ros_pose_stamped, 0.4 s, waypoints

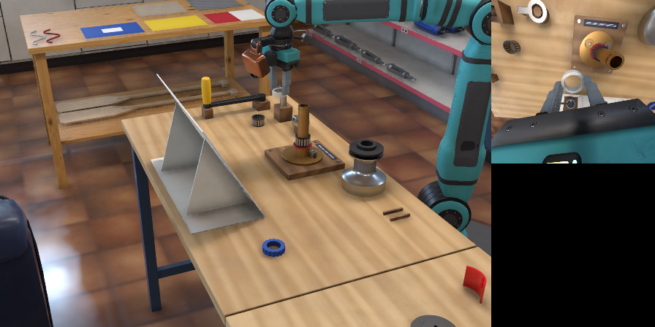R 562 -106 1032, 0 -1 -100, -51 86 -1, 41. Camera 884 1492 1648, -12 -88 -47, -99 15 -2
pose: {position: {x: 0.5622, y: -0.1055, z: 1.0317}, orientation: {x: 0.266, y: -0.964, z: 0.005, w: 0.001}}
gripper: {position: 0.0413}

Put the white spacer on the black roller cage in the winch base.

pose: {position: {x: 0.5099, y: -0.0404, z: 1.0373}, orientation: {x: 0.266, y: -0.964, z: 0.001, w: 0.002}}
gripper: {position: 0.0317}
